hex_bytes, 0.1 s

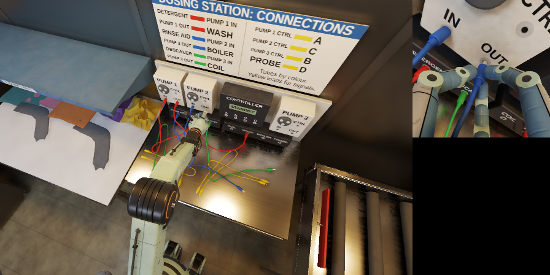R -33 824 589, 22 35 91, 97 -12 -19, 12, tips 0 -15 146, 12 6 145, -12 8 145. Base. Camera 1909, -2 88 48, 100 2 0

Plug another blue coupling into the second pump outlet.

7FE802810800800800FFF800800800800800800800800800800800800
